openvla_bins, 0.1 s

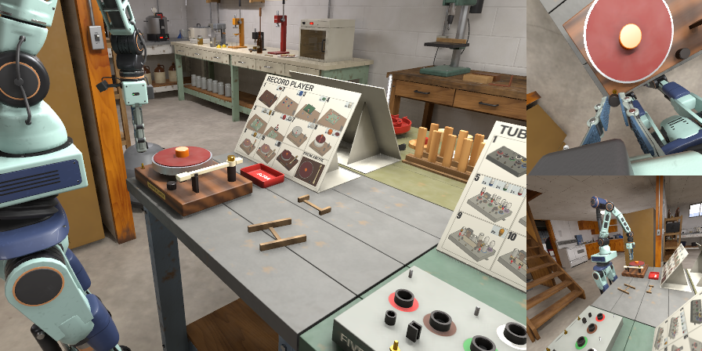R -358 -95 1130, -1 92 40, 39 37 -84, 22. Base. Camera 487, 0 -92 -40

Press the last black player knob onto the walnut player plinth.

128 132 129 128 128 128 0 128 128 128
